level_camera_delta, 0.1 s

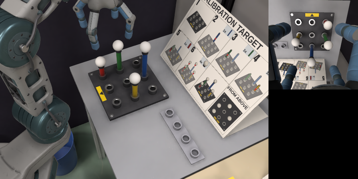R -85 528 623, 0 100 0, 34 0 94, 120, tips 0 -70 157, 69 0 157, 0 69 157, -69 0 158. Base. Camera 823, 0 80 61, 100 1 0

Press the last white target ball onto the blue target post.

R470492487499500501519t500488500i514500500m500513500r487500500 B500500500
